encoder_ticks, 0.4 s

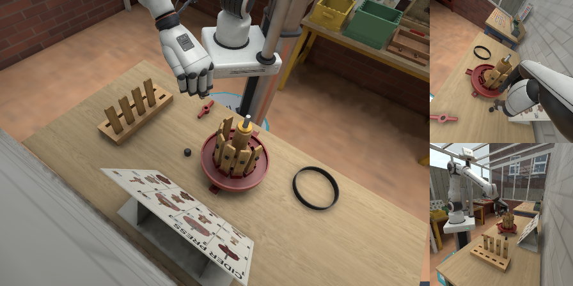R joints -44 6 113 25 72 -118, 290 424 269, -6 1 -100, -49 87 4, 11, tips 21 43 176, 22 90 178, 9 62 105, -14 57 93, -30 56 84. Torso joints 512. Base. Camera 383 941 783, -18 -51 -84, -98 20 8
1551,2122,3328,2331,2873,711,11,21,43,176,22,90,178,9,62,105,-14,57,93,-30,56,84,512,0,0,2048

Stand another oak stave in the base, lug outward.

1680,2204,3246,2199,3051,543,11,21,43,176,21,90,178,9,62,106,-14,58,93,-30,56,84,512,0,0,2048
